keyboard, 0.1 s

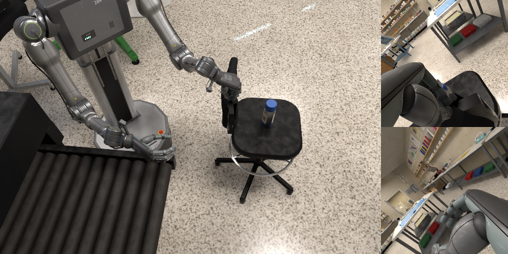R -160 1096 680, 92 17 34, 35 0 -94, 44, tips 18 25 148, 25 87 149, 5 87 149, -15 88 145, -33 90 130. L 126 1167 974, 5 100 6, -100 5 1, 0, tips 17 -46 147, 24 -63 149, 5 -58 147, -15 -64 143, -33 -60 130. Camera 2145, -5 82 57, 100 7 0

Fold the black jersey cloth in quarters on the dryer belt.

-
